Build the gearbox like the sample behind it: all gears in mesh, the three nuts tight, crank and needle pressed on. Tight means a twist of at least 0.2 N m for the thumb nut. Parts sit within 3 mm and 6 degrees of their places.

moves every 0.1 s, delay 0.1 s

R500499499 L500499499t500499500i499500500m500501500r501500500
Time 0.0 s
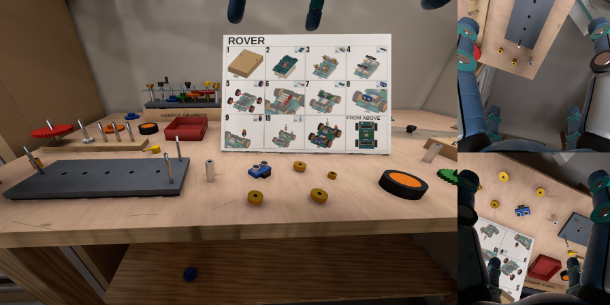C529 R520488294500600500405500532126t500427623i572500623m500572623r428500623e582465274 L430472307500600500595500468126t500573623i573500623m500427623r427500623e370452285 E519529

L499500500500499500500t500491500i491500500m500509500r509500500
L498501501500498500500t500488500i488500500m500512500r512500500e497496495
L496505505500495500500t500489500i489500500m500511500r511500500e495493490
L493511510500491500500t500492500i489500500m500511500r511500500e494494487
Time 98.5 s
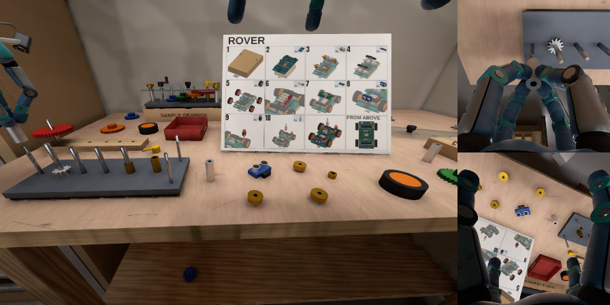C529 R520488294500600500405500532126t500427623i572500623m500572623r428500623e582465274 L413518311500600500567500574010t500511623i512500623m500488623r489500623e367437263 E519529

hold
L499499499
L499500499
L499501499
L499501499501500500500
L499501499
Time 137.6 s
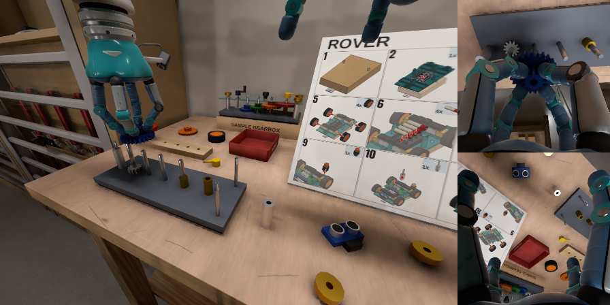C527 R527490289500600500415500552126t500427623i572500623m500572623r428500623e584465255 L457523317500600500595500530019t500515622i517500619m500483622r484500619e385467316 E532527

L500506499i490508495r511508494
L500506499i490508495r511508494
L500504499i490508495r511508494
L500501499i490508495r511508495
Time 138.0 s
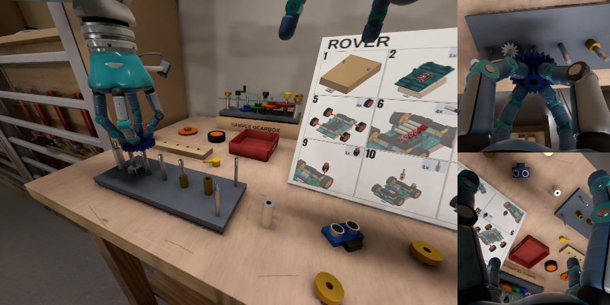C527 R527490289500600500415500552126t500427623i572500623m500572623r428500623e584465255 L457526316499600500595501530019t500515622i517500619m500483622r484500619e385468316 E532527

L500500500i490508495r511508495
Li490508495r511508495
Li490508495r511508494
L500498499i490508495r511508494
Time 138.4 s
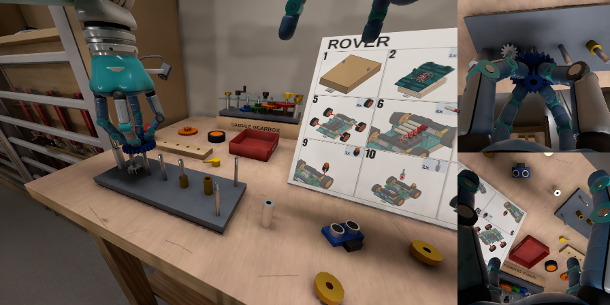C527 R527490289500600500415500552126t500427623i572500623m500572623r428500623e584465255 L457527317500600500595501530019t500515622i517500619m500483622r483500619e385469316 E532527

Li490508495r511508494
Li490508495r511508495
L500499500i490508495r511508495
L501500500i490508495r511508495
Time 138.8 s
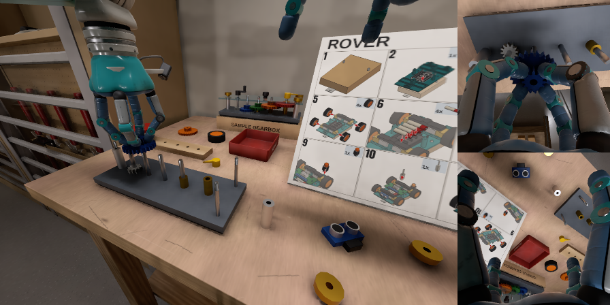C527 R527490289500600500415500552126t500427623i572500623m500572623r428500623e584465255 L457527317500600500595501530019t500515622i517500619m500483622r484500619e385469316 E532527

L500500500i490508495r511508494
L500500500i490508495r511508494
L500500501i490508495r511508494
Li490508495r511508495
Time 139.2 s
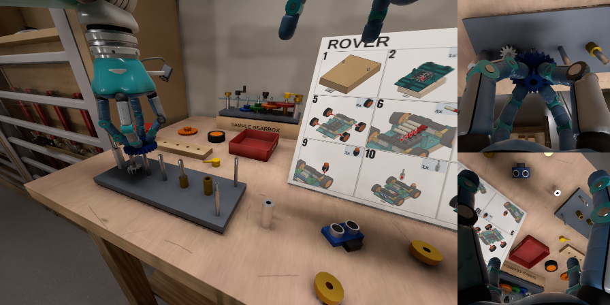C527 R527490289500600500415500552126t500427623i572500623m500572623r428500623e584465255 L457528317500600500595501530019t500515622i517500619m500483622r484500619e385470317 E532527

Li490508495r511508495
Li490508495r511508495
Li490508495r511508494
R499498500 Li490508495r511508494
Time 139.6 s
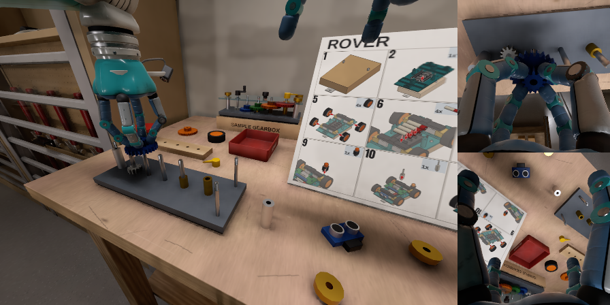C527 R527490289500600500415500552126t500427623i572500623m500572623r428500623e584465255 L457528317500600500595501530019t500515622i517500619m500483622r483500619e385470317 E532527

Li490508495r511508494
Li490508495r511508495
R500498499 Li490508495r511508495
Li490508495r511508495
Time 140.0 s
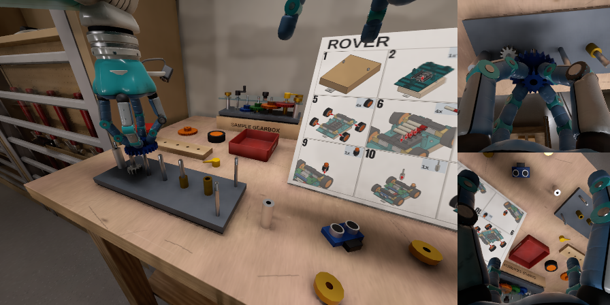C527 R527490289500600500415500552126t500427623i572500623m500572623r428500623e584465255 L457528317500600500595501530019t500515622i517500619m500483622r484500619e385470317 E532527

L500498499i490508495m500515492r511508494
L500499499t500483490i490508495r511508494
L500500499i490508495r511508494
L500500499i490508495r511508495
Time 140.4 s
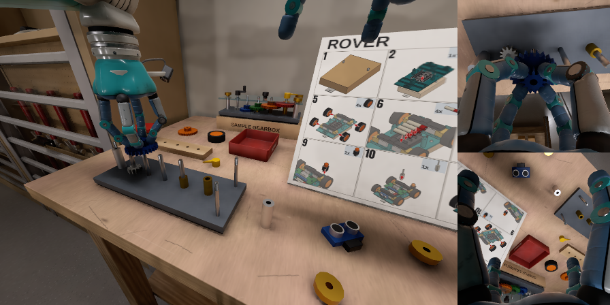C527 R527490289500600500415500552126t500427623i572500623m500572623r428500623e584465255 L457528317500600500595501530019t500515622i517500619m500483622r484500619e385470317 E532527

L500500499i490508495r510508495
L500500499i490508495r510508495
L500500499i490508495r511508495
L499500499i490508495r511508495
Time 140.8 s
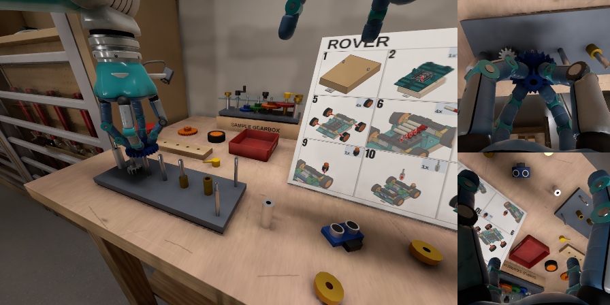C527 R527490289500600500415500552126t500427623i572500623m500572623r428500623e584465255 L457529317500600500595501530019t500515622i517500619m500483622r484500619e385470317 E532527

L499500499i490508495r511508495
L500500500i490508495r511508494
L500500500i490508495r511508494
L499500499i490508495r511508494
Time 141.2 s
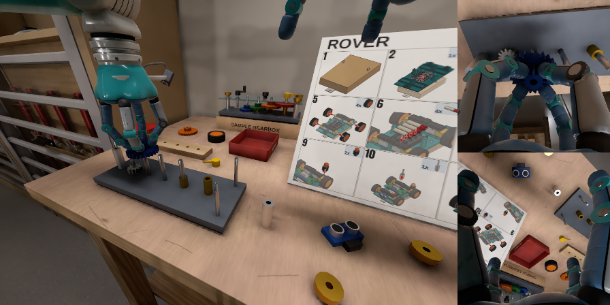C527 R527490289500600500415500552126t500427623i572500623m500572623r428500623e584465255 L457530317500600500595501530019t500515622i517500619m500483622r484500619e385471317 E532527

Li490508495r510508495
Li490508495r510508495
Li490508495r510508495
Li490508495r511508495
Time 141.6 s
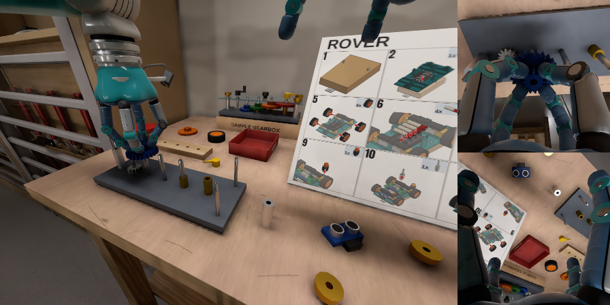C527 R527490289500600500415500552126t500427623i572500623m500572623r428500623e584465255 L457530317499600500595501530019t500515622i517500619m500483622r484500619e385471317 E532527

Li490508495r510508495
Li490508495r511508495
Li490508495r511508495
L500499499i490508495r511508495
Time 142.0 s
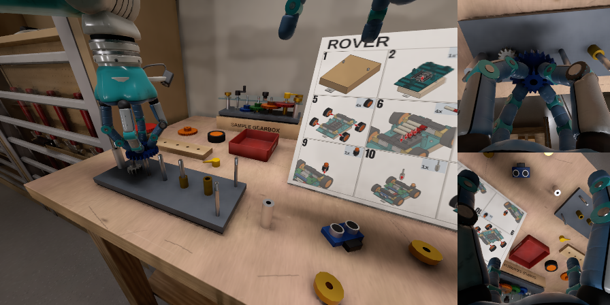C527 R527490289500600500415500552126t500427623i572500623m500572623r428500623e584465255 L457530317500600500595501530019t500515622i517500619m500483622r484500619e385471317 E532527

L500500499i490508495r511508494
L500502500i490508495r511508494
L499504500i490508495r511508494
L499506499i490508495r510508495
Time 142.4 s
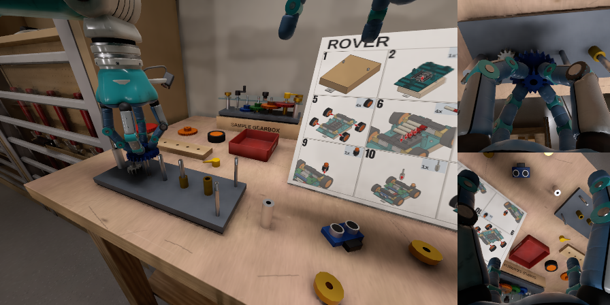C527 R527490289500600500415500552126t500427623i572500623m500572623r428500623e584465255 L457531317499600500595501530019t500515622i517500619m500483622r484500619e385472317 E532527

L500507499i490508495r510508495
L500508499i490508495r510508495
L500508499i490508495r511508495
L500507499i490508495r511508495
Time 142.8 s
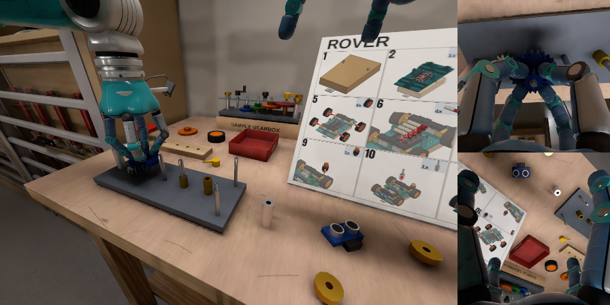C527 R527490289500600500415500552126t500427623i572500623m500572623r428500623e584465255 L457535317500600500595501530019t500515622i517500619m500483622r484500619e385474317 E532527

L501507499i490508495r511508495
L500506499i490508495r511508494
L500503499i490508495r511508494
L500501499i490508495r511508494
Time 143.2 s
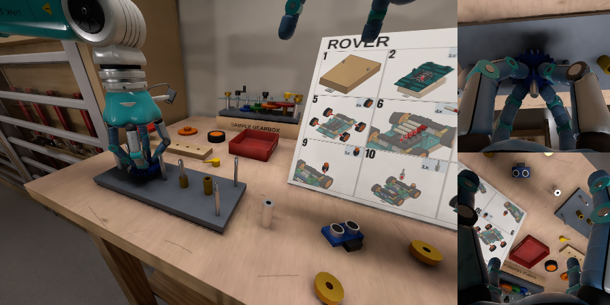C527 R527490289500600500415500552126t500427623i572500623m500572623r428500623e584465255 L457538317499600500595501530019t500515622i517500619m500483622r484500620e386476317 E532527

Li490508495r511508494
Li490508495r511508494
Li490508495r511508494
Li490508495r511508494
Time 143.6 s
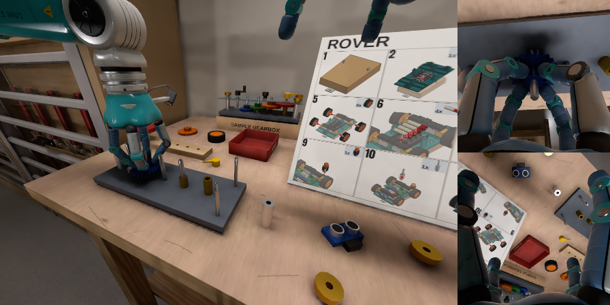C527 R527490289500600500415500552126t500427623i572500623m500572623r428500623e584465255 L457539317499600500595501530019t500515622i516500619m500483622r484500619e386476317 E532527

Li490508495r511508494
L500498500i490508495r511508494
L500499500i490508495r511508494
L500500500i490508495r511508494
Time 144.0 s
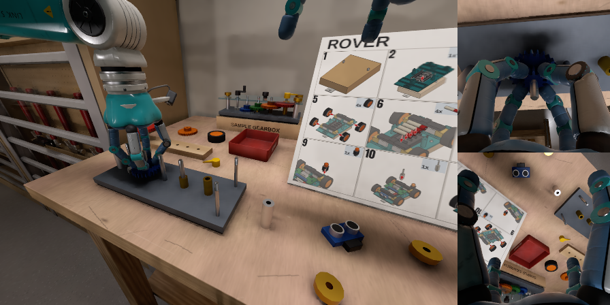C527 R527490289500600500415500552126t500427623i572500623m500572623r428500623e584465255 L457539317499600500595501530019t500515622i516500619m500483622r484500619e386476317 E532527

L500501499i490508495r511508494
L499501499i490508495r511508494
L499500499i490508495r511508494
L499500499i490508495r511508494
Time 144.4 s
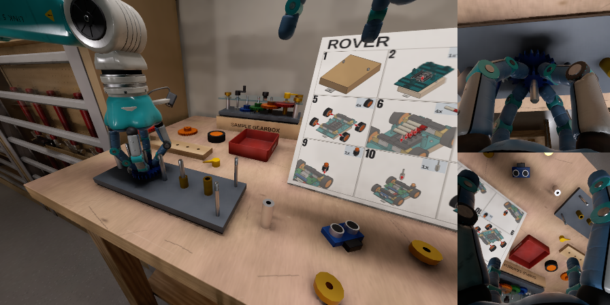C527 R527490289500600500415500552126t500427623i572500623m500572623r428500623e584465255 L457540317500600500595501530019t500515622i516500619m500483622r484500619e386477317 E532527

Li490508495r511508494
L500499499i490508495r511508494
L500499499i490508495r511508494
Li490508495r511508494
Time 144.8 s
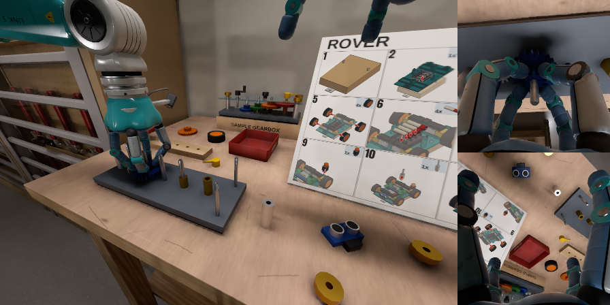C527 R527490289500600500415500552126t500427623i572500623m500572623r428500623e584465255 L457540317500600500595501530019t500515622i516500619m500483622r484500619e386477317 E532527

Li490508495r511508494
Li490508495r511508494
Li490508495r511508494
Li490508495r511508494
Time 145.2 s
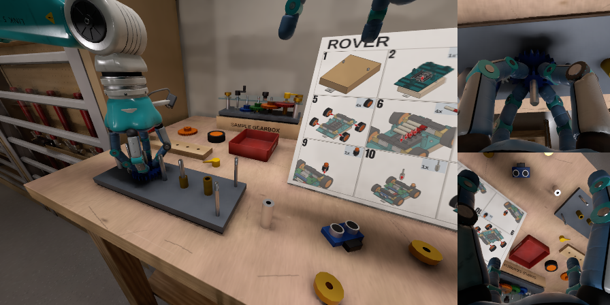C527 R527490289500600500415500552126t500427623i572500623m500572623r428500623e584465255 L457540317499600500595501530019t500515622i516500619m500483622r484500619e386477317 E532527

L500499499i490508495r511508494
Li490508495r511508494
L500500499i490508495r511508494
L500501499i490508495r511508494
L499501499i490508495r511508494
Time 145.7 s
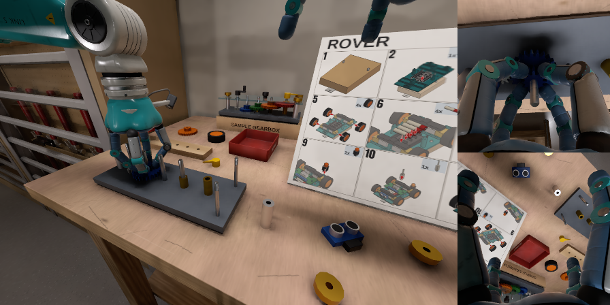C527 R527490289500600500415500552126t500427623i572500623m500572623r428500623e584465255 L457541317499600500595501530019t500515622i516500619m500483622r484500619e386478317 E532527

L499500499i490508495r511508494
L500500499i490508495r511508494
Li490508495r511508494
L500499499i490508495r511508494
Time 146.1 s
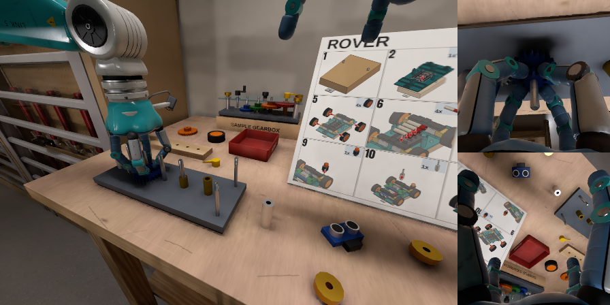C527 R527490289500600500415500552126t500427623i572500623m500572623r428500623e584465255 L457542317500600500595500530019t500515622i516500619m500483622r484500619e386478317 E532527

L500499499i490508495r511508494
Li490508495r511508494
Li490508495r511508494
Li490508495r510508494
Li490508495r510508494
Lt500490495i494503498m500508497r506503498
Lt500499500i499500500m500501500r501500500
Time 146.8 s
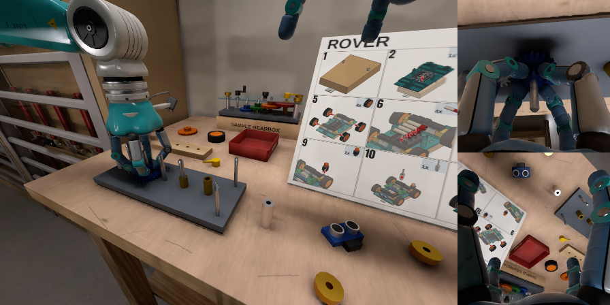C527 R527490289500600500415500552126t500427623i572500623m500572623r428500623e584465255 L457542317499600500595501530019t500515622i517500619m500483622r484500619e386478317 E532527

Lt500501500i501500500m500499500r499500500
Lt500502500i502500500m500498500r498500500
Lt500503500i503500500m500497500r497500500
Lt500509500i508500501m500492500r492500501
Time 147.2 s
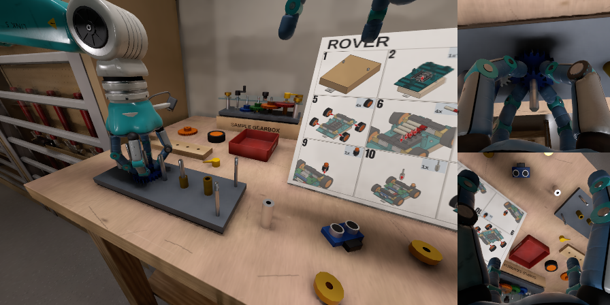C527 R527490289500600500415500552126t500427623i572500623m500572623r428500623e584465255 L457542317500600500595500530024t500518623i519500620m500481623r481500620e386478317 E532527

Lt500511500i511500502m500491500r491500502
Lt500511500i509500502r493500502
Lt500508500i503500502m500497500r497500502
Lt500501500
